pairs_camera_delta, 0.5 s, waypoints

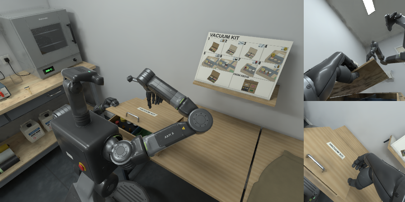R 2 17 952, -1 88 48, 41 -43 80, 37, tips 15 21 125, 21 73 125, 4 73 125, -12 74 122, -28 76 110. L -268 37 1211, 81 31 -49, -12 92 38, 0, tips 16 -36 125, 23 -51 126, 4 -52 125, -12 -52 120, -27 -52 109. Base. Camera 903, -6 -80 -60

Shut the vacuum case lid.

R: position x=-72 y=-9 z=+36 rotation rx=-0.8 ry=+5.1 rz=+4.8 grip=-1 thumb thumb_x=+0 thumb_y=+0 thumb_z=+0 index index_x=+0 index_y=+0 index_z=+0 middle middle_x=+0 middle_y=+0 middle_z=+0 ring ring_x=+0 ring_y=+0 ring_z=+0 little little_x=+0 little_y=+1 little_z=+0 | L: position x=-1 y=-1 z=+1 rotation rx=-0.3 ry=-0.2 rz=+0.1 grip=-1 thumb thumb_x=+4 thumb_y=-35 thumb_z=-16 index index_x=-3 index_y=+20 index_z=-9 middle middle_x=+1 middle_y=+7 middle_z=-3 ring ring_x=+1 ring_y=+4 ring_z=-2 little little_x=+0 little_y=+1 little_z=-1 | base forward=+0 left=+0 turn_left=+0.0
